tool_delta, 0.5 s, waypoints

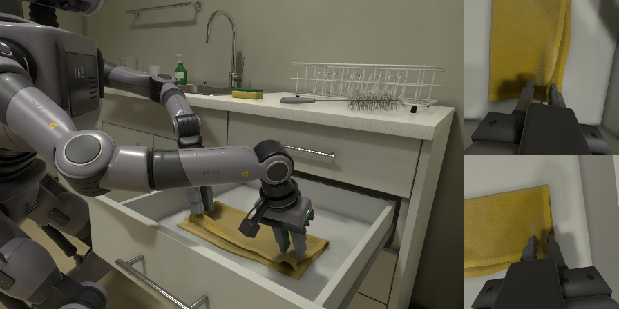R 137 335 550, 31 92 25, 79 -10 -60, 24. L -58 332 708, 24 92 -32, -64 -10 -76, 31. Camera 998, 1 26 97, 100 -5 0

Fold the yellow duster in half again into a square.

R505501488500500500502 L506502488501500499499
